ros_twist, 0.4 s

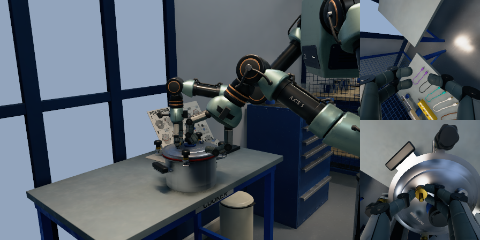R 598 -188 197, 0 0 -100, 11 -99 0, 15, tips 0 -17 145, 12 16 146, -12 16 146. L 438 281 319, 58 0 -81, -81 0 -58, 25, tips 0 22 130, 12 -20 131, -12 -20 130. Base. Camera 322 1064 556, 20 -96 -20, -98 -20 -4

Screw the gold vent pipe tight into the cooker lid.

right_twist: {linear: {x: 0.000, y: 0.000, z: 0.001}, angular: {x: 0.00, y: 0.01, z: 1.02}}
right_gripper: {position: 0.019}
right_thumb: {thumb_x: 0.000, thumb_y: -0.045, thumb_z: 0.017}
right_index: {index_x: 0.000, index_y: 0.037, index_z: 0.011}
right_middle: {middle_x: 0.000, middle_y: 0.036, middle_z: 0.011}
left_twist: {linear: {x: 0.000, y: 0.000, z: 0.000}, angular: {x: 0.00, y: 0.00, z: 0.00}}
left_gripper: {position: 0.025}
left_thumb: {thumb_x: 0.000, thumb_y: 0.000, thumb_z: 0.000}
left_index: {index_x: 0.000, index_y: 0.000, index_z: 0.000}
left_middle: {middle_x: 0.000, middle_y: 0.000, middle_z: 0.000}
cmd_vel: {linear: {x: 0.000, y: 0.000}, angular: {z: 0.000}}
